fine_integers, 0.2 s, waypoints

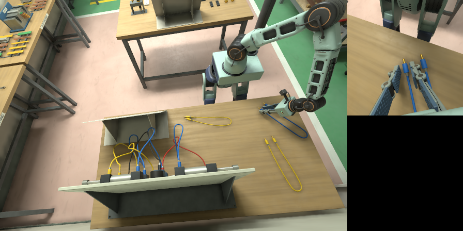R 296 143 25, -40 -31 -86, -62 79 0, 26. Base. Camera 739 -357 967, -46 -6 -89, 9 99 -11
29598,14281,2472,8579,-24880,2287,2598,0,0,0

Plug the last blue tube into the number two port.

29591,14277,2470,8581,-24885,2285,0,-2,-8,0
